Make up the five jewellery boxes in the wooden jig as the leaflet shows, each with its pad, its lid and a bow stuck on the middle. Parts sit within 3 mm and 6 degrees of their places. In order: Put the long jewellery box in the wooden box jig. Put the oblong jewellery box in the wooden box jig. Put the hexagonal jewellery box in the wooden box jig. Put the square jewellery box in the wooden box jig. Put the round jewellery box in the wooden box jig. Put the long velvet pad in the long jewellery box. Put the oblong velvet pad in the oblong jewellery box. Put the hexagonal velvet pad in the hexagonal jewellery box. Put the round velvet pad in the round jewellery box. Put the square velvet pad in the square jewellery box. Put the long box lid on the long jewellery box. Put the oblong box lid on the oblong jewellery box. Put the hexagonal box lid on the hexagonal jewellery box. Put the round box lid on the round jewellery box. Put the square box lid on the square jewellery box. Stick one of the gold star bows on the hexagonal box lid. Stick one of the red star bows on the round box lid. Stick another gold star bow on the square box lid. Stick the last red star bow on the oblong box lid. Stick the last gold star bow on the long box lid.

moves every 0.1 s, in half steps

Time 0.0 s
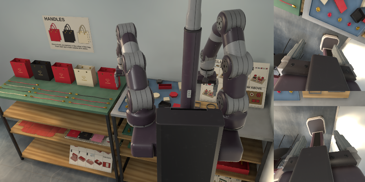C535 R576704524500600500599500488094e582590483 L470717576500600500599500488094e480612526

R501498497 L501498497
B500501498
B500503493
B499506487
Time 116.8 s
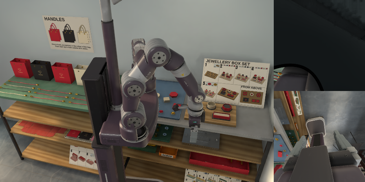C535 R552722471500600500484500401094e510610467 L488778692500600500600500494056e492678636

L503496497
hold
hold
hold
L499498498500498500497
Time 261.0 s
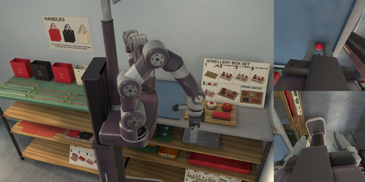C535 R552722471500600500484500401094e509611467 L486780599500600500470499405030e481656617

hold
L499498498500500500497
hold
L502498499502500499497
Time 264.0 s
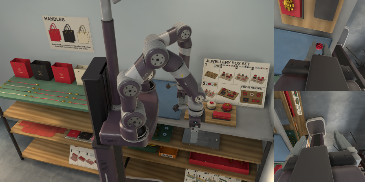C535 R552722471500600500484500401094e509611467 L559762579499600500471500404025e552635576

Re503498501 L592502472e526514462
L587502470
L579506472
L562516478
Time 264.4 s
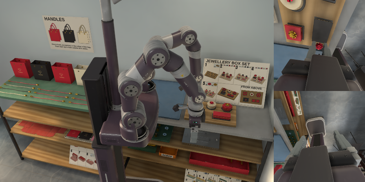C535 R552722471500600500484500401094e509611467 L578763573499600500471500404025e558639569

L546520485499498498500
L523520493
L505514496
L499506498
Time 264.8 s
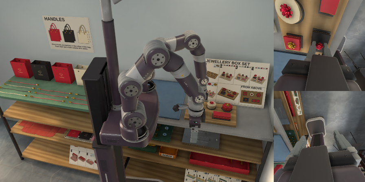C535 R552722471500600500484500401094e509611467 L584767571499600500471500404025e562644568

hold
hold
L499500498
L501500497
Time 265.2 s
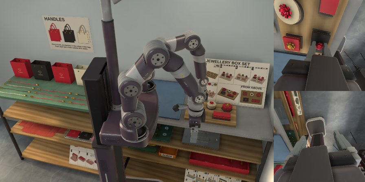C535 R552722471500600500484500401094e509611467 L584768571500600500471500404025e562644568

L501502497
L499502498
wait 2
L497498499
L497500499
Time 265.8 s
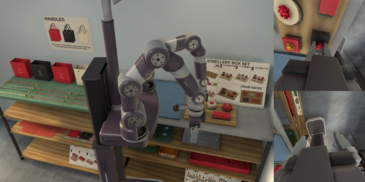C535 R552722471500600500484500401094e509611467 L584768571500600500471500404025e562645567

L497502499
L497504499
L497506499
L497506499
